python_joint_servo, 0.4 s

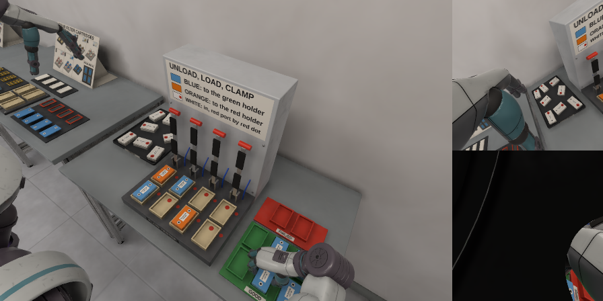R joints 15 80 35 101 120 -96 -77, 520 -566 5, 0 0 -100, 2 100 0, 47, tips 21 24 153, 30 91 155, 5 92 154. L joints 155 57 -57 112 95 -115 55, 556 271 442, 0 0 -100, -100 0 0, 119, tips 21 14 152, 30 -130 154, 6 -130 154. Torso joints 255. Base. Camera 224 -557 795, 62 35 -70, 54 -84 6
right.servo_j([0.255, 1.393, 0.606, 1.765, 2.089, -1.684, -1.340])
right.gripper.move(0.047)
right.move_thumb(0.021, 0.024, 0.153)
right.move_index(0.030, 0.091, 0.155)
right.move_middle(0.005, 0.092, 0.154)
left.servo_j([2.712, 0.993, -0.998, 1.952, 1.659, -2.012, 0.954])
left.gripper.move(0.119)
left.move_thumb(0.021, 0.014, 0.152)
left.move_index(0.030, -0.130, 0.154)
left.move_middle(0.006, -0.130, 0.154)
torso.move(0.255)
base.move(0.000, 0.000, 0.000)

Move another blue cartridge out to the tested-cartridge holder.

right.servo_j([0.235, 1.395, 0.623, 1.766, 2.092, -1.681, -1.344])
right.gripper.move(0.053)
right.move_thumb(0.021, 0.020, 0.153)
right.move_index(0.030, 0.095, 0.155)
right.move_middle(0.005, 0.096, 0.154)
left.servo_j([2.717, 0.990, -0.996, 1.948, 1.660, -2.015, 0.953])
torso.move(0.253)
